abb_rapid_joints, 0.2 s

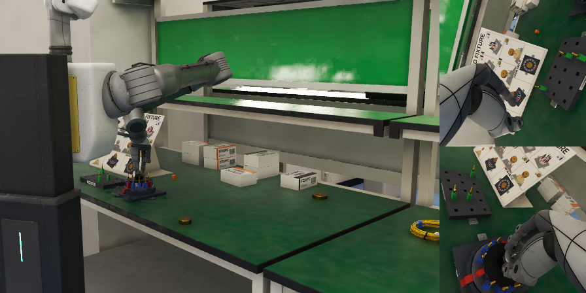R joints 92 40 -100 131 -138 74 -66, 449 -42 93, -2 4 -100, 98 17 -1, 22, tips 16 32 133, 26 68 136, 6 72 135, -11 44 68. L joints 63 90 -91 137 11 -39 47, 559 302 180, 44 26 -86, -64 76 -9, 10, tips 15 -32 134, 17 -70 135, 7 -47 80, -11 -44 71. Torso joints 674. Base. Camera -1227 -861 515, 94 28 -18, 28 -96 0
T_ROB_R: MoveAbsJ [91.9,40.2,-99.6,130.5,-138.3,74.2,-66.4], vmax, fine, tool0;
T_ROB_R: g_MoveTo 21.8;
T_ROB_R: Set_thumb [15.6,32.1,133.4];
T_ROB_R: Set_index [26.3,68.4,135.6];
T_ROB_R: Set_middle [6.5,71.7,134.9];
T_ROB_R: Set_ring [-10.6,43.6,68.4];
T_ROB_L: MoveAbsJ [63.2,90.3,-91.2,137.2,10.8,-39.2,47.1], vmax, fine, tool0;
T_ROB_L: g_MoveTo 10.4;
T_ROB_L: Set_thumb [15.4,-31.8,134.4];
T_ROB_L: Set_index [16.5,-69.9,135.2];
T_ROB_L: Set_middle [7.1,-46.9,79.6];
T_ROB_L: Set_ring [-10.6,-43.7,70.9];
Set_torso [674.1];
Set_base [0.0,0.0,0.0];

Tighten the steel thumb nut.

T_ROB_R: MoveAbsJ [89.2,33.1,-95.4,126.3,-131.0,91.9,-48.8], vmax, fine, tool0;
T_ROB_R: g_MoveTo 7.1;
T_ROB_R: Set_thumb [16.0,40.6,131.1];
T_ROB_R: Set_index [24.5,61.2,133.4];
T_ROB_R: Set_middle [6.4,66.8,133.2];
T_ROB_R: Set_ring [-10.6,43.7,65.4];
T_ROB_L: MoveAbsJ [63.2,90.1,-91.2,137.3,10.7,-39.4,47.2], vmax, fine, tool0;
T_ROB_L: g_MoveTo 10.3;
T_ROB_L: Set_thumb [15.7,-31.8,134.4];
T_ROB_L: Set_index [16.2,-69.9,135.1];
T_ROB_L: Set_middle [7.1,-47.0,79.8];
T_ROB_L: Set_ring [-10.6,-43.7,71.0];
Set_base [0.0,-0.2,0.0];
